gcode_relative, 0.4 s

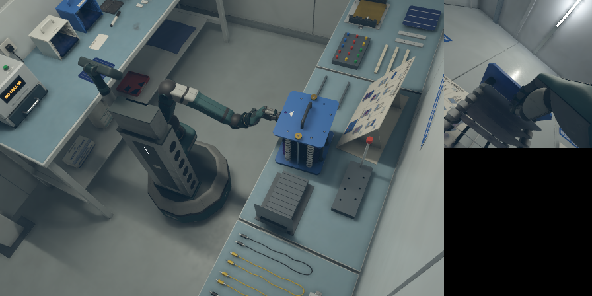R 108 -642 188, 4 -99 -13, 2 -13 99, 0, tips 15 41 124, 23 52 125, 5 52 124. Base. Camera -793 -997 1564, 42 33 -85, 40 -90 -16

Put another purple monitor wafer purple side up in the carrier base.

G91 G1 X0.9 Y-10.4 Z1.3 A0.0 B0.0 C0.0 S0.1
